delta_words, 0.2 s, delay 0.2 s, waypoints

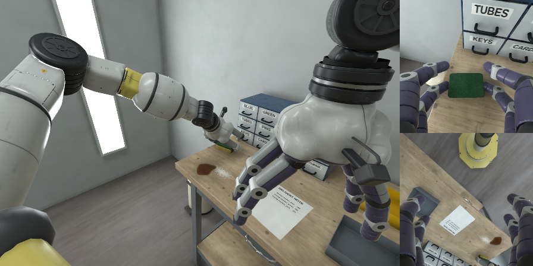R 198 314 253, 0 100 0, -99 0 13, 202, tips 29 -117 235, 29 116 235, -29 116 235, -29 -116 235. L 156 527 880, 43 71 56, 79 0 -61, 84, tips 29 54 235, 29 -55 235, -29 -57 235, -29 57 235. Camera 573, 0 48 88, 100 0 0

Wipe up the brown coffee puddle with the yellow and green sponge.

R right 0 L right 0 close 10t500496500i500505500m500506500r500494500
